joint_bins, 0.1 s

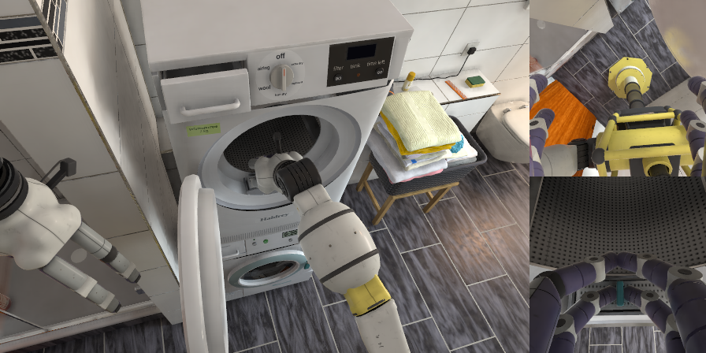R joints 114 27 -99 72 -80 58 -76, 993 -130 1191, 56 36 -75, 54 -84 0, 0, tips 29 -10 233, 29 10 233, -29 19 234, -29 -12 233. L joints 147 20 -92 78 -38 115 -27, 454 112 1477, 0 0 -100, -12 -99 0, 202, tips 29 117 235, 29 -117 234, -29 -117 234, -29 117 234. Torso joints 557. Camera 334 -281 2125, 55 13 -83, 31 -95 5

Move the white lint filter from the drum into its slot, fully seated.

128 128 128 128 128 128 128 0 128 122 130 128 135 131 128 135 130 128 120 131 127 129 129 129 128 127 127 238 128 122 128 128 134 128 128 134 128 128 122 128 128
